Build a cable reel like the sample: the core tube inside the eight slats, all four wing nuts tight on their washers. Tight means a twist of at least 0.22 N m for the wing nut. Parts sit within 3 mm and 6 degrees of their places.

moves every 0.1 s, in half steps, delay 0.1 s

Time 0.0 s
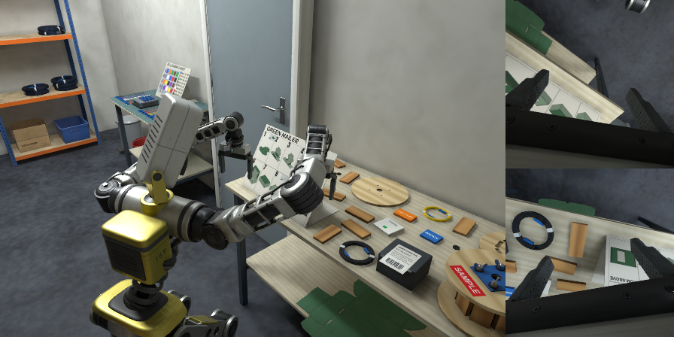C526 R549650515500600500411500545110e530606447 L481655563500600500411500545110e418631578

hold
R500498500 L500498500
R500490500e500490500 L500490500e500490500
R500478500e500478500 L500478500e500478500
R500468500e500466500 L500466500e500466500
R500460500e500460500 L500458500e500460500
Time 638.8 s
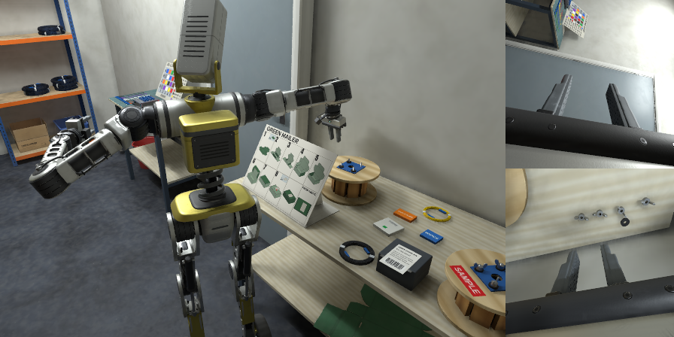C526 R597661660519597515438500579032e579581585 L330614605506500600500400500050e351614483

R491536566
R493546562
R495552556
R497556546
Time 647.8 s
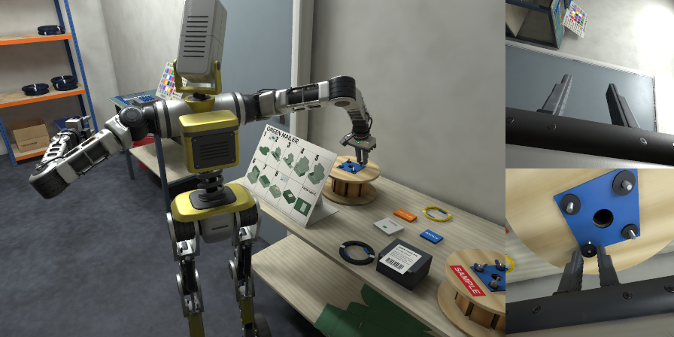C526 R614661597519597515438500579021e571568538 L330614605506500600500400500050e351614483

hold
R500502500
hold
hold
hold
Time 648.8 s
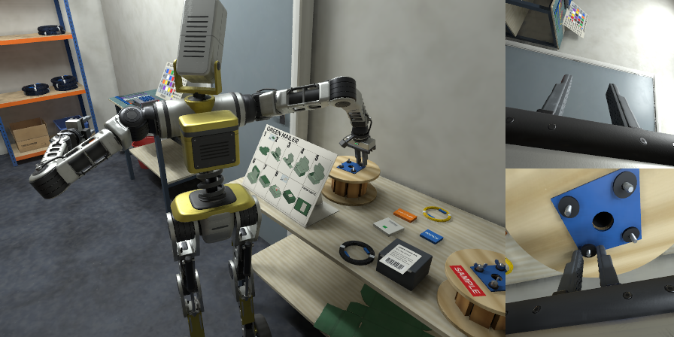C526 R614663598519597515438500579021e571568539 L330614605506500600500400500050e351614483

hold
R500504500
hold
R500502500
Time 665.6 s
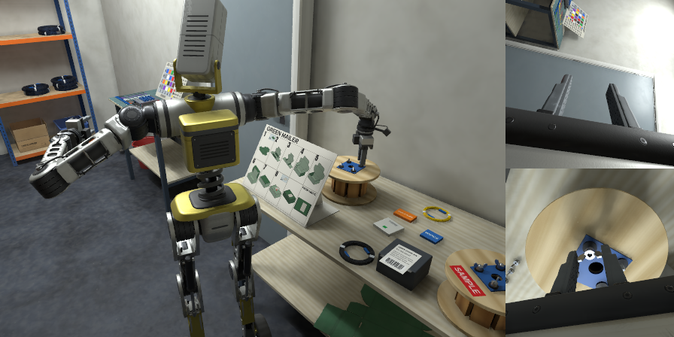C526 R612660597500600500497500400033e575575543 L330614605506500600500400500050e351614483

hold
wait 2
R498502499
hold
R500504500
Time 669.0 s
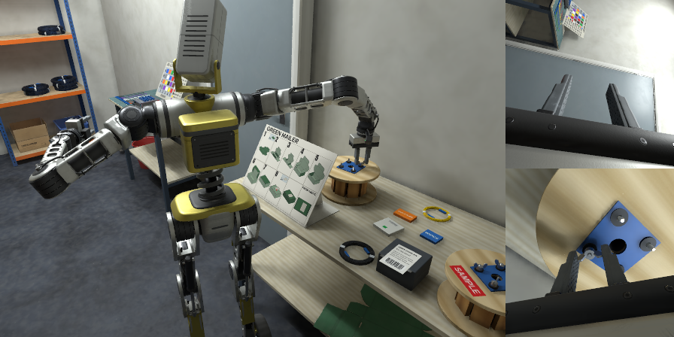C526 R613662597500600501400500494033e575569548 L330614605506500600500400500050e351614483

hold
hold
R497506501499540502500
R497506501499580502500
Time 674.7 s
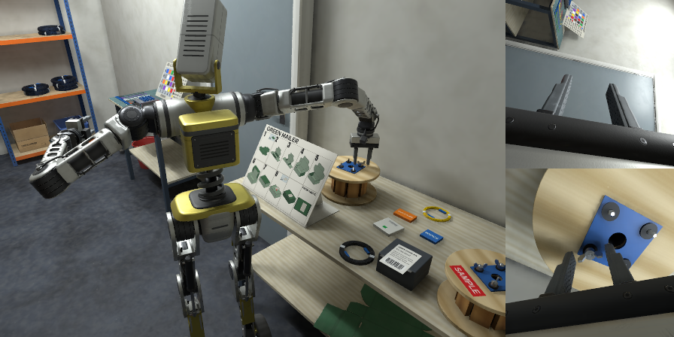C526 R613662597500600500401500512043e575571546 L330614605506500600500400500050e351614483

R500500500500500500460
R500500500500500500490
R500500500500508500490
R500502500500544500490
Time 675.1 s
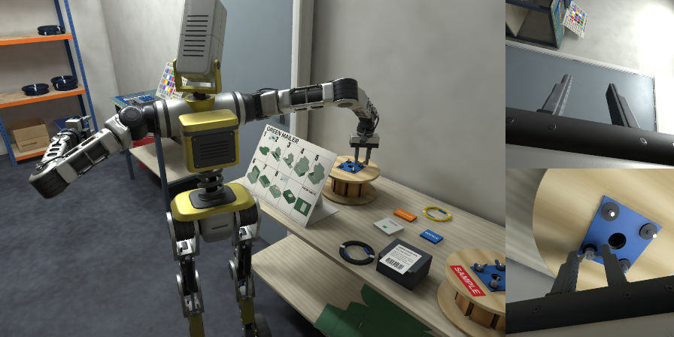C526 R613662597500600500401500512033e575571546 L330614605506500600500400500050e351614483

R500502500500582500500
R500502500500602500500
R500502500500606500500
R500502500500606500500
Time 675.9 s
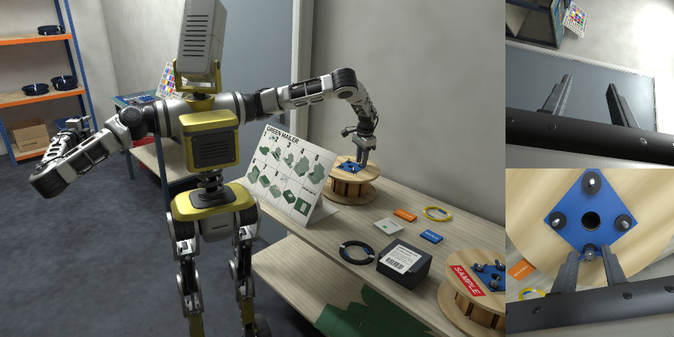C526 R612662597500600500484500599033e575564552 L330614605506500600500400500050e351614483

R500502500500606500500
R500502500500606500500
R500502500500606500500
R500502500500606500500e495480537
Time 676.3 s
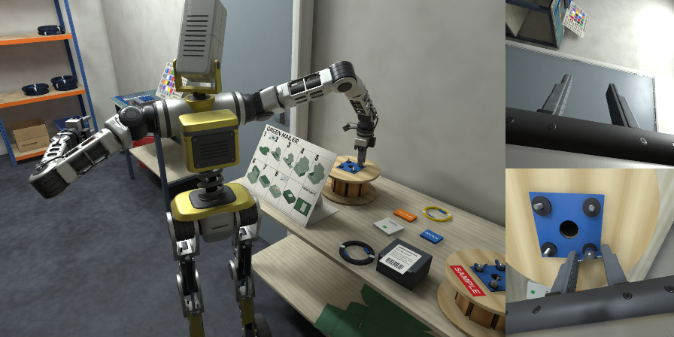C526 R612662597500600500558500581033e574560558 L330614605506500600500400500050e351614483

R500502500500606500500
R501502498500606500500
R501502498500600500500
R501502498500562500500
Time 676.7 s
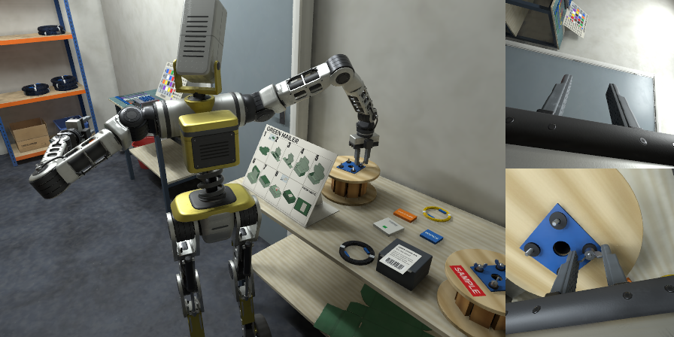C526 R613662597500600500599500516033e573556565 L330614605506500600500400500050e351614483

R500502500499522502500
hold
R501502498500500500500
hold
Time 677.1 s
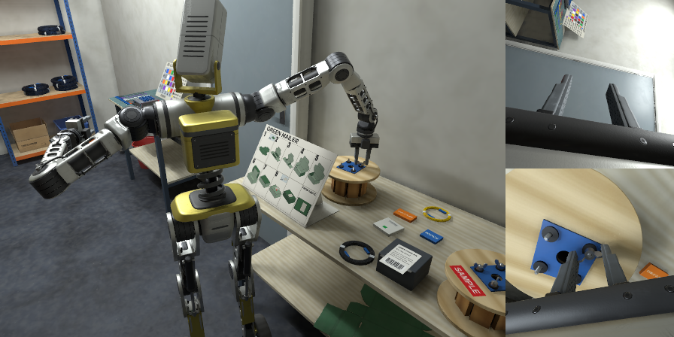C526 R613662597500600500599500488033e573555567 L330614605506500600500400500050e351614483

hold
R501502498500500500514
R500502500500500500510
R500502500
hold
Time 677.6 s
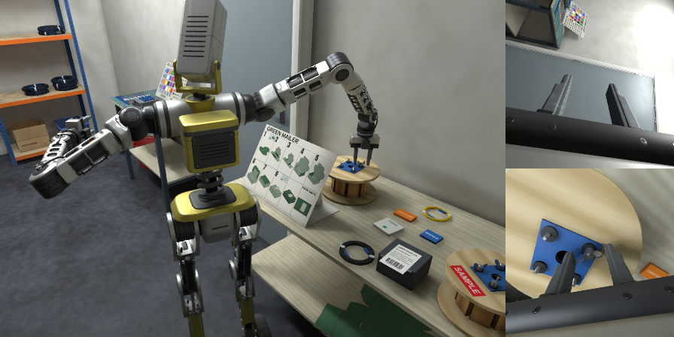C526 R613663597500600500599500487043e573555567 L330614605506500600500400500050e351614483

R500500500500492500500
R500500500500456500500
R500500500500416500500
R500500500500398500500
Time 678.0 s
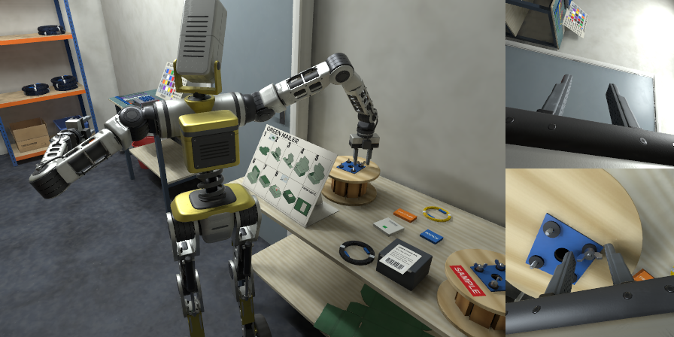C526 R613663597500600500600500509043e573556566 L330614605506500600500400500050e351614483

R502500501500394500500
R501500498500394500500
R500500500500394500500
R499500502500394500500
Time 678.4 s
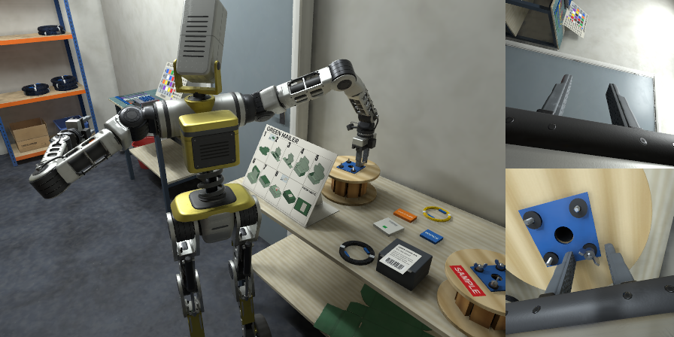C526 R613663597500600500564500577043e574559559 L330614605506500600500400500050e351614483

R500500500500394500500
R500500500500396500500
R500500500500396500500
R500500500500394500500
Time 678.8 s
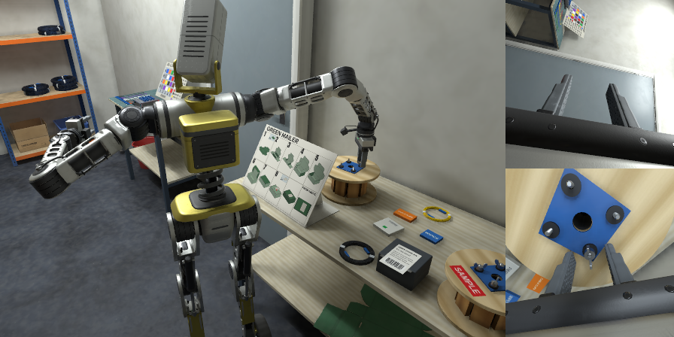C526 R613663597500600500491500600043e575564553 L330614605506500600500400500050e351614483

R500500500500394500500
R500500500500394500500
R500500500500394500500
R500500500500394500500
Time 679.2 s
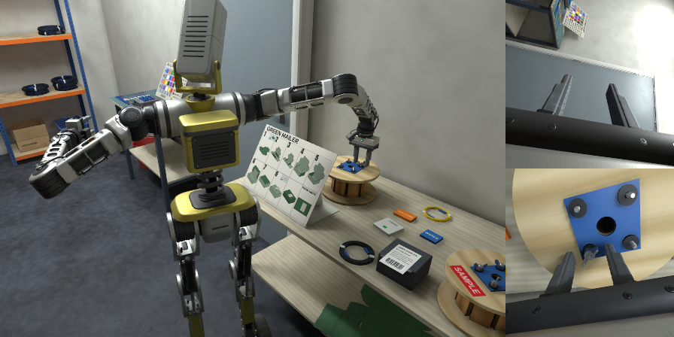C526 R612663597500600500423500564043e575568549 L330614605506500600500400500050e351614483

R500500500500402500500
R500500500500438500500
R500500500500476500500
hold
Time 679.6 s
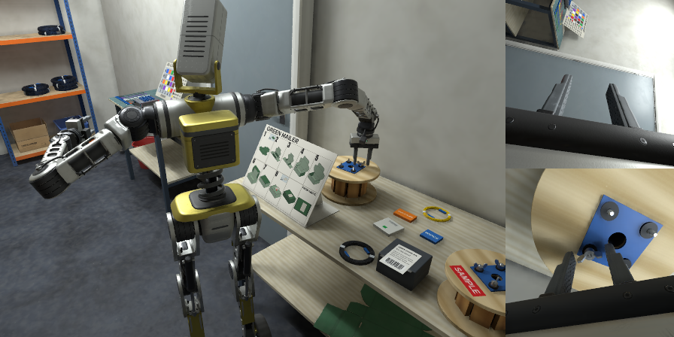C526 R613663597500600500401500512043e575572546 L330614605506500600500400500050e351614483

R500500500
R500500500500502500460
R500500500500500500460
R500500500500500500490
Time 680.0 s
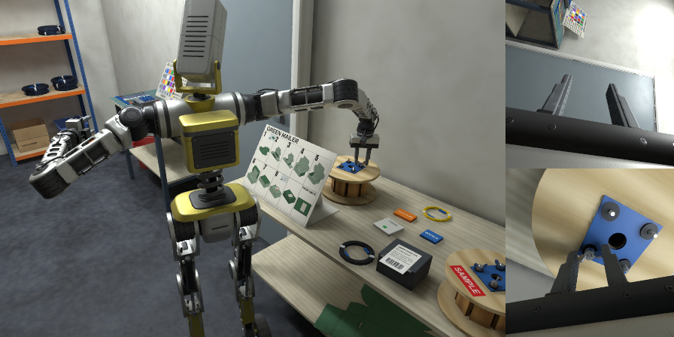C526 R613663597500600500401500512033e575572546 L330614605506500600500400500050e351614483

R500500500500500500490
R500500500500508500490
R500500500500544500500
R500500500500582500500
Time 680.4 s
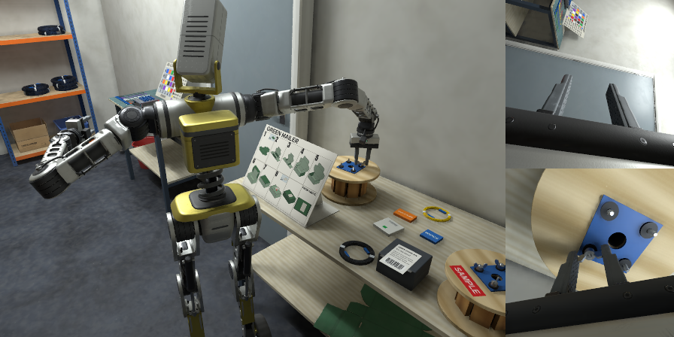C526 R613663597500600500402500518033e575572546 L330614605506500600500400500050e351614483

R500500500500602500500
R500500500500606500500
R500500500500606500500
R500500500500606500500
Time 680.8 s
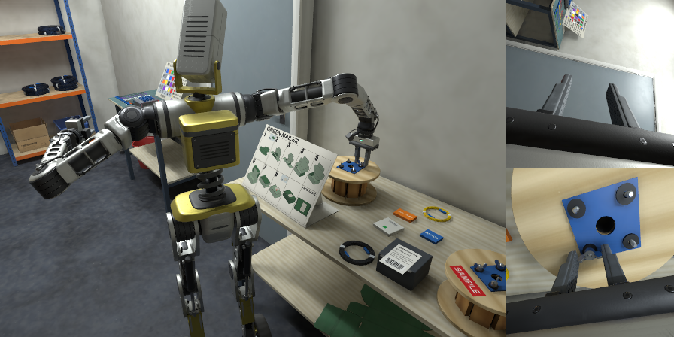C526 R613663597500600500439500580033e575568549 L330614605506500600500400500050e351614483

R500500500500606500500
R500500500500606500500
R500500500500606500500
R500500500500606500500
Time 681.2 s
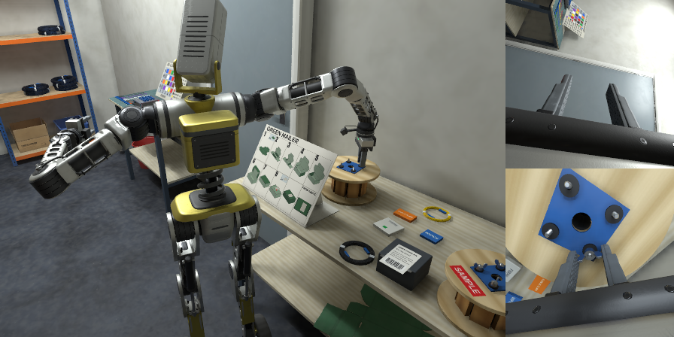C526 R613663597500600500513500599033e575564553 L330614605506500600500400500050e351614483

R500500500500606500500
R500500500500608500500
R500500500499606502500
R500500500499606502500e497478538
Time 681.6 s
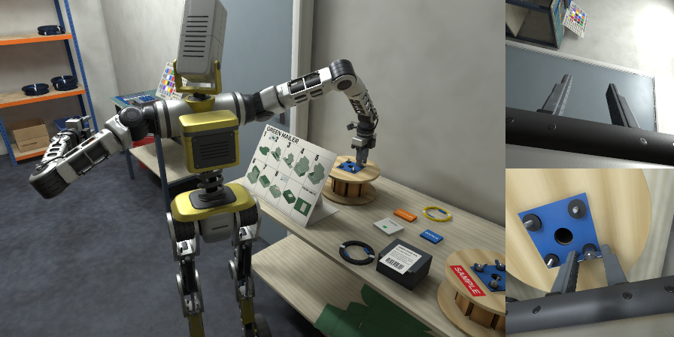C526 R613663597500600500580500560033e574560559 L330614605506500600500400500050e351614483

R500500500500606500500e496478540
R500500500498600499500e494484534
R500500500498562499500e497492519
R500500500500522500500e497496508
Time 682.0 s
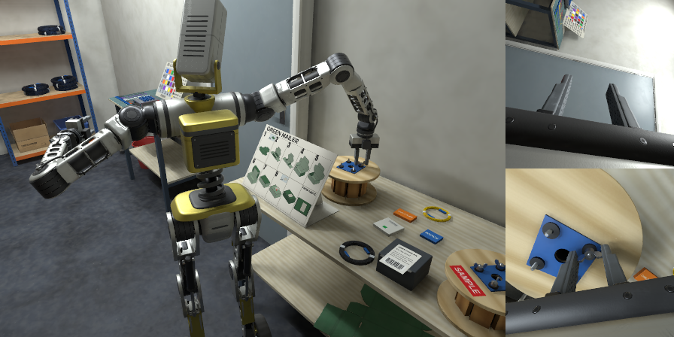C526 R613663597500600500600500492033e573556566 L330614605506500600500400500050e351614483

Re499498502
hold
R500500500500500500514
R500500500500500500510
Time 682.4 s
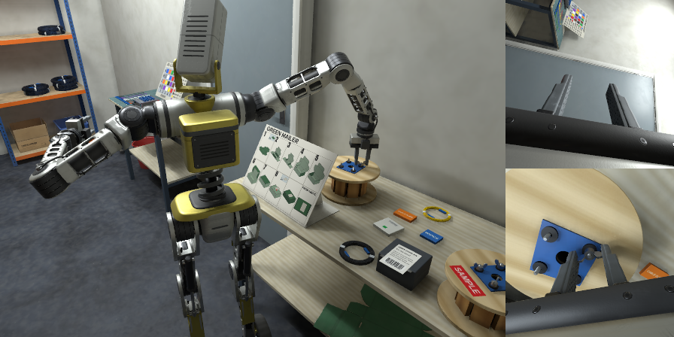C526 R613663597500600500599500488033e573555567 L330614605506500600500400500050e351614483

hold
hold
R500500500500492500500
R500500500500456500500
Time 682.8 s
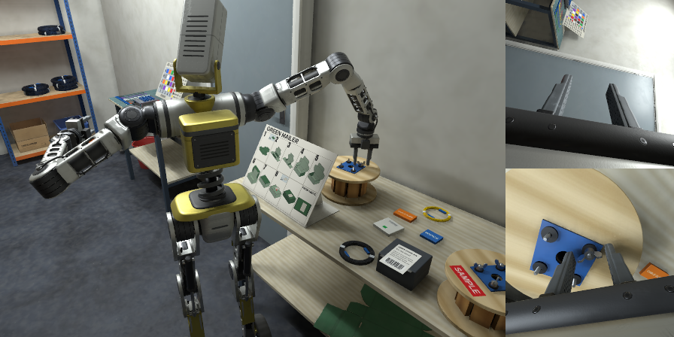C526 R613663597500600500599500488043e573555567 L330614605506500600500400500050e351614483

R500500500500418500500
R500500500500398500500
R500500500500394500500
R500500500500394500500
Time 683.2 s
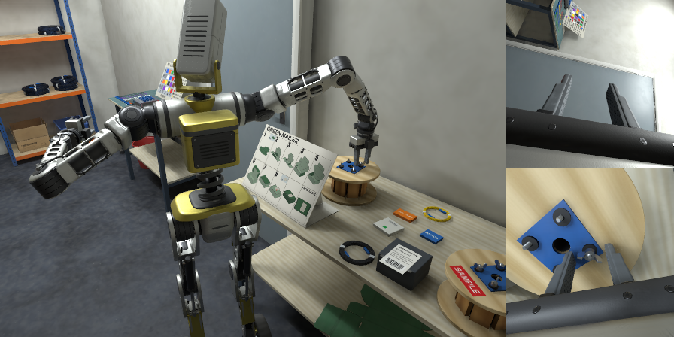C526 R612663597500600500589500547043e574557563 L330614605506500600500400500050e351614483

R500500500500394500500
R500500500500394500500
R498500499500394500500
R501500498500394500500
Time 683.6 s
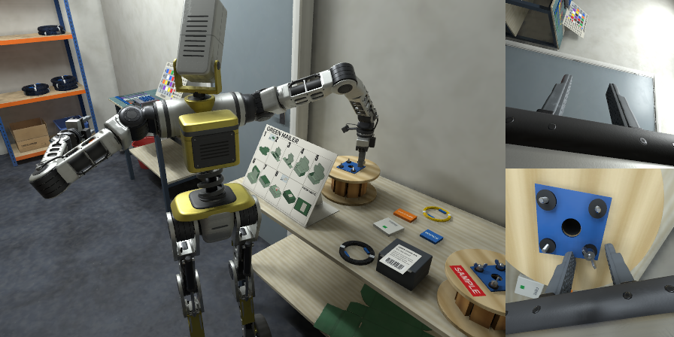C526 R612663597500600500530500596043e575562556 L330614605506500600500400500050e351614483

R501500498500394500500
R500500500500394500500
R500500500500394500500
R502500501500394500500
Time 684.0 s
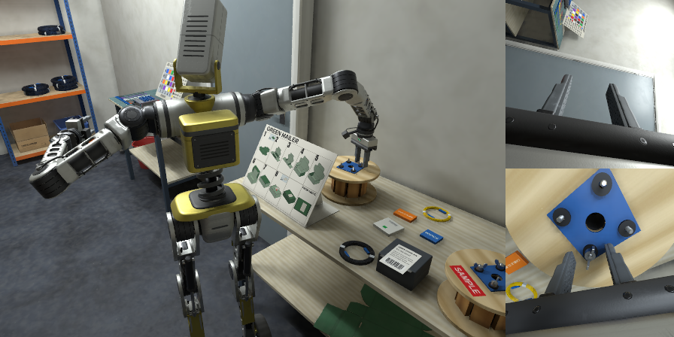C526 R612663597500600500453500588043e575566551 L330614605506500600500400500050e351614483

R502500501498396499500
R500500500500394500500
R499500502500400500500
R500500500500438500500
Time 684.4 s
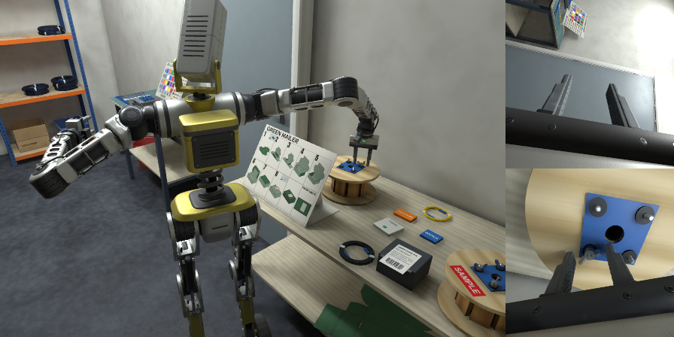C526 R613663597500600500405500530043e575570547 L330614605506500600500400500050e351614483

R500500500500478500500
hold
hold
R500500500500500500460
R500500500500500500460
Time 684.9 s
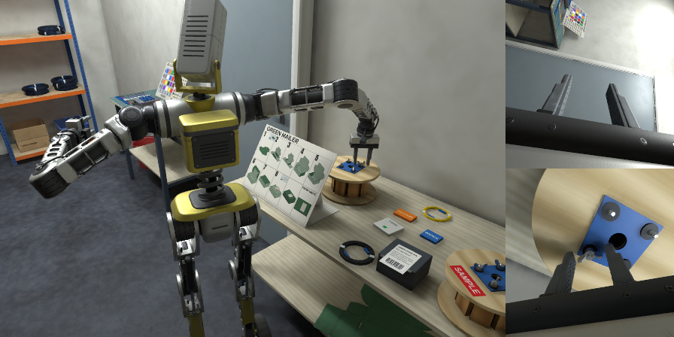C526 R613663597500600500401500512043e575572546 L330614605506500600500400500050e351614483

R500500500500500500467
hold
R500500500500508500500
R500500500500544500500
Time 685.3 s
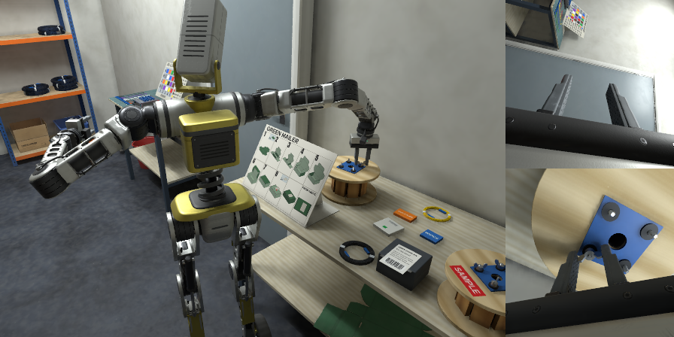C526 R613663597500600500401500512033e575572546 L330614605506500600500400500050e351614483

R500500500500582500500
R500500500500602500500
R500500500500606500500
R500500500500606500500
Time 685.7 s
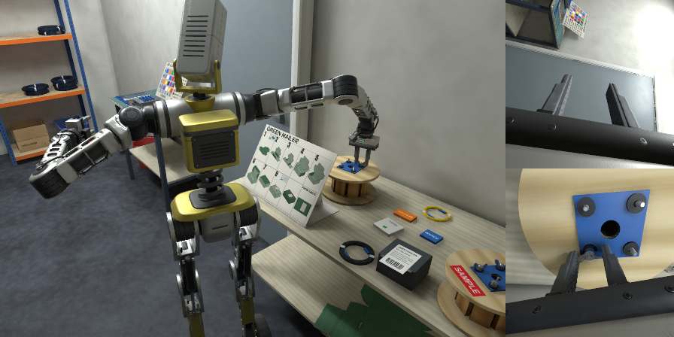C526 R613663597500600500425500566033e575569548 L330614605506500600500400500050e351614483

R500500500500606500500
R500500500500606500500
R500500500500606500500
R500500500500606500500
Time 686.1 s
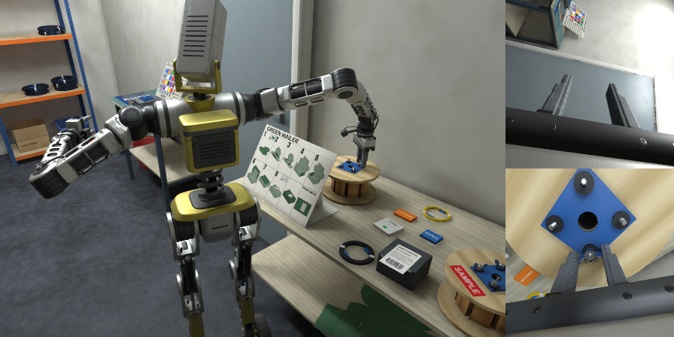C526 R613663597500600500494500600033e575565552 L330614605506500600500400500050e351614483

R500500500500606500500
R500500500500606500500
R500500500500606500500
R500500500500606500500
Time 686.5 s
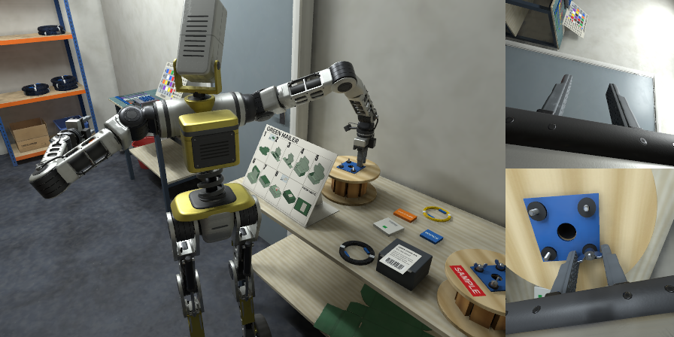C526 R613663597500600500566500575033e575561557 L330614605506500600500400500050e351614483

R500500500500606500500
R500500500500606500500
R500500500500600500500
R500500500499564502500
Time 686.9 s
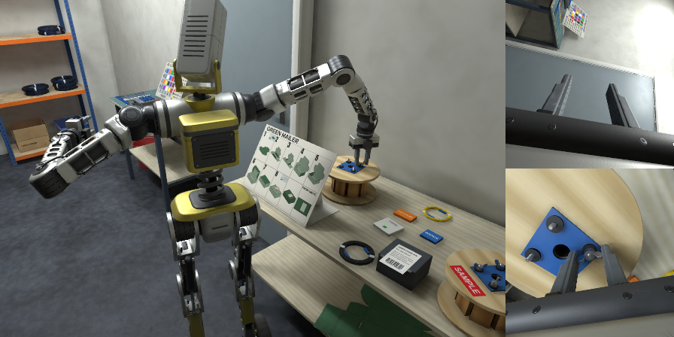C526 R613663597500600500600500507033e574557563 L330614605506500600500400500050e351614483

hold
hold
R500500500500500500500
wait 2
R500500500500500500515
R500500500500500500510
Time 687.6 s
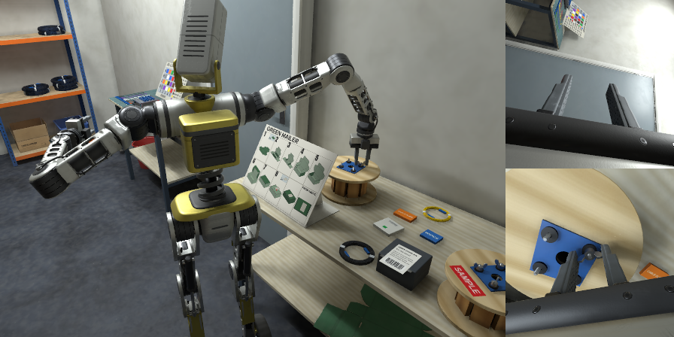C526 R613663597500600500599500488033e573556566 L330614605506500600500400500050e351614483

hold
hold
R500500500500492500500
R500500500500456500500
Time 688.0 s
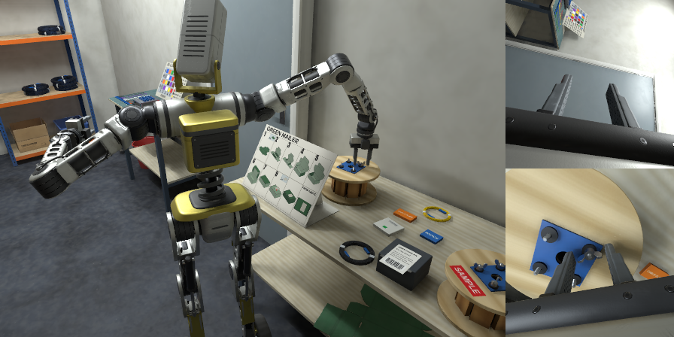C526 R613663597500600500599500488043e573556566 L330614605506500600500400500050e351614483

R500502500500418500500
R500502500500398500500
R500500500500394500500
R500500500500394500500
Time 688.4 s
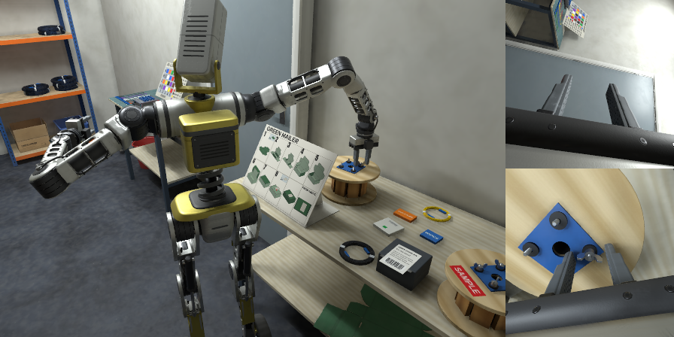C526 R613663597500600500593500538043e574558562 L330614605506500600500400500050e351614483

R500500500500394500500
R500500500500394500500
R500500500500394500500
R500500500500394500500
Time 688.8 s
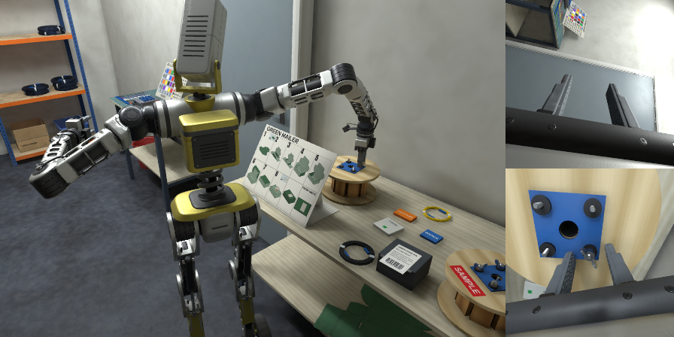C526 R613663597500600500539500592043e575562555 L330614605506500600500400500050e351614483

R500500500500394500500
R500500500500394500500
R500500500500394500500
R500500500500394500500
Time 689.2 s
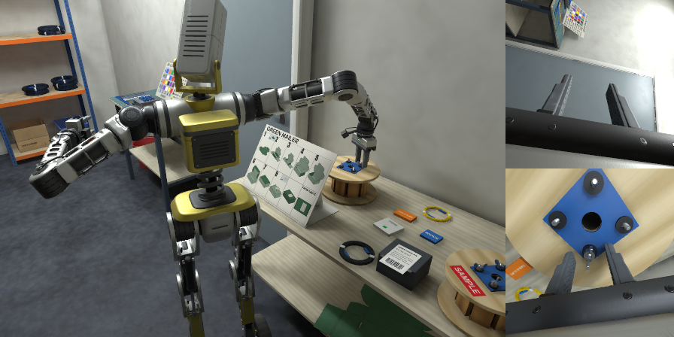C526 R612663597500600500462500593043e575567550 L330614605506500600500400500050e351614483

R500500500500396500500
R500500500500396500500
R500498500500400500500
R500498500500436500500
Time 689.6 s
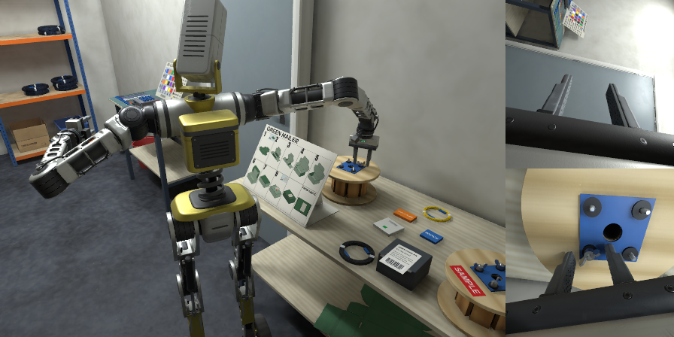C526 R612663597500600501408500539043e575571547 L330614605506500600500400500050e351614483

hold
hold
hold
R500500500500500500460
R500500500500500500460
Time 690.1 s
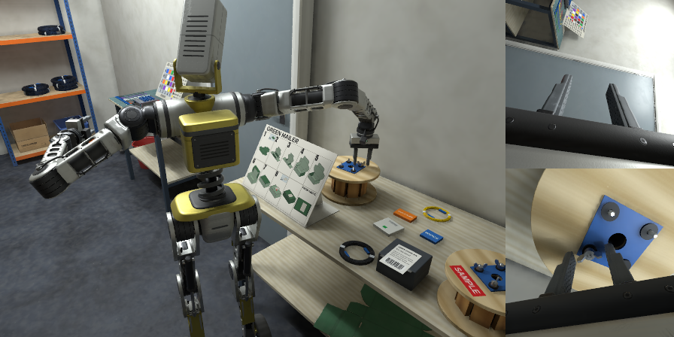C526 R612663597500600501401500512043e575572546 L330614605506500600500400500050e351614483

R500500500500500500460
R500500500500500500490
R500500500500524500490
R500502500500566500490
